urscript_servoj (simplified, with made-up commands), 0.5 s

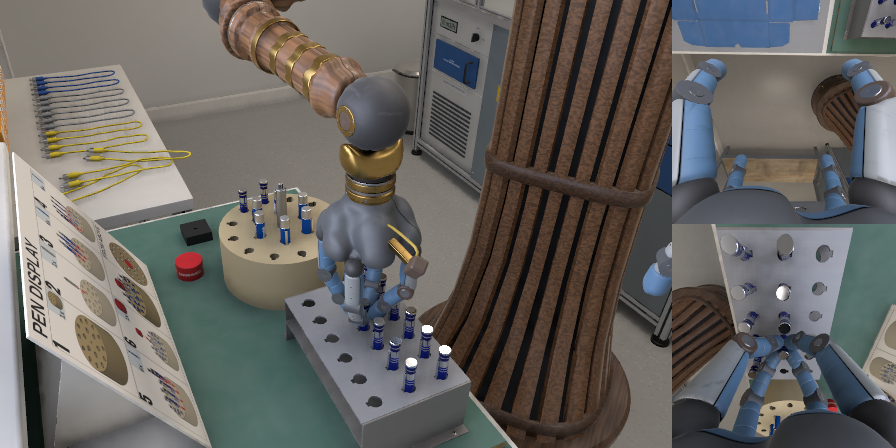R joints 38 82 -97 102 81 -85 143, 673 -127 936, 0 0 -100, 19 -98 0, 11, tips 0 -15 179, 14 0 180, 0 16 179, -16 0 179. L joints 53 101 -87 98 101 -91 148, 701 294 1149, 0 0 -100, 20 -98 0, 195, tips 0 110 179, 110 0 179, 0 -110 179, -110 0 179. Torso joints 353. Camera 1229 142 1482, -72 -41 -56, -50 87 1
right: servoj([0.6652, 1.4315, -1.6885, 1.7750, 1.4086, -1.4800, 2.5034])
right: rq_move(241)
right: set_thumb([0.000, -0.015, 0.179])
right: set_index([0.014, 0.000, 0.180])
right: set_middle([0.000, 0.016, 0.179])
right: set_ring([-0.016, 0.000, 0.179])
left: servoj([0.9179, 1.7627, -1.5201, 1.7185, 1.7663, -1.5869, 2.5803])
left: rq_move(0)
left: set_thumb([0.000, 0.110, 0.179])
left: set_index([0.110, 0.000, 0.179])
left: set_middle([0.000, -0.110, 0.179])
left: set_ring([-0.110, 0.000, 0.179])
set_torso([0.353])

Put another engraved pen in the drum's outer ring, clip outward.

right: servoj([0.6704, 1.4630, -1.6383, 1.7955, 1.4490, -1.5243, 2.5098])
right: rq_move(255)
right: set_thumb([0.000, -0.010, 0.176])
right: set_index([0.006, 0.000, 0.174])
right: set_middle([0.000, 0.008, 0.174])
right: set_ring([-0.009, 0.000, 0.174])
left: servoj([0.9185, 1.7629, -1.5197, 1.7196, 1.7664, -1.5868, 2.5808])
